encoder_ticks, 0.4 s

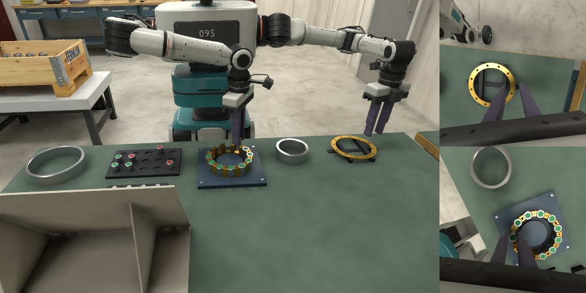R joints 100 -4 -101 101 -82 76 41, 308 90 932, 0 0 -100, 88 -47 0, 21. L joints 123 110 -117 110 81 -97 19, 277 546 928, 0 0 -100, -28 96 0, 34. Torso joints 383. Base. Camera 1078 24 1405, -84 1 -55, 2 100 -2
3190,2001,895,3193,1118,2916,2514,21,3445,3304,716,3305,2973,940,2259,34,383,0,0,2048

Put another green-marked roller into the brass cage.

3182,1999,886,3191,1108,2908,2516,0,3445,3304,716,3304,2973,940,2258,34,383,0,0,2048
